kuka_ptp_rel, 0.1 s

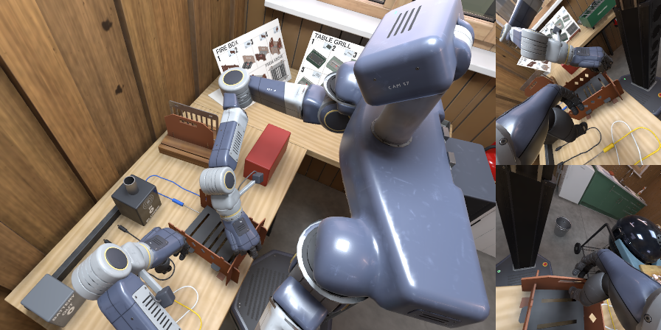R joints 7 77 -102 99 106 -61 -53, 231 72 997, -4 -10 -99, -74 67 -4, 22, tips 15 29 125, 24 65 125, 7 66 125, -10 39 65, -21 39 58. L joints 60 66 -70 97 104 -101 -69, 386 204 1091, 0 0 -100, 31 95 0, 22, tips 15 -28 124, 24 -66 125, 6 -65 125, -10 -40 66, -22 -39 59. Torso joints 692. Base. Camera 210 400 1793, 9 -60 -80, -97 -25 8

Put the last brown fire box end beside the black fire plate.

R: PTP_REL {A1 0.08, A2 0.68, A3 0.92, A4 0.43, A5 0.55, A6 -0.71, A7 0.52}
R: GRIP(21.9)
L: GRIP(21.7)
